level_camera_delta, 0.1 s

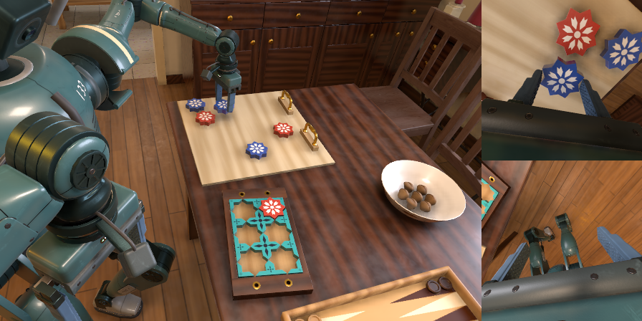R -137 411 212, 0 100 0, -42 0 -91, 110. L -6 635 960, 0 100 0, -56 0 83, 62. Base. Camera 701, 5 68 73, 100 -8 0

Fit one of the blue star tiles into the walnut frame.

R500500500 L508488449500501500492 B500500500
